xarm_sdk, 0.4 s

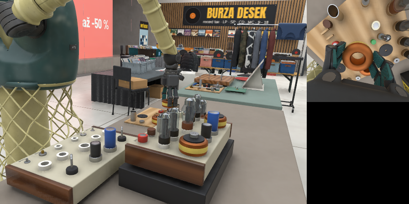R 708 81 97, 0 0 -100, 54 -84 0, 75. Base. Camera 941 -1129 409, -25 94 -25, 96 27 4
arm.set_servo_cartesian([708.1, 81.0, 97.2, 179.9, 0.0, 32.8])
arm.set_gripper_position(566)
base.move(0.0, 0.0, 0.0)

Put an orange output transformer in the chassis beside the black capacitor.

arm.set_servo_cartesian([692.1, -18.7, 116.9, 180.0, -0.2, 34.5])
arm.set_gripper_position(492)
base.move(0.1, 0.0, 0.0)
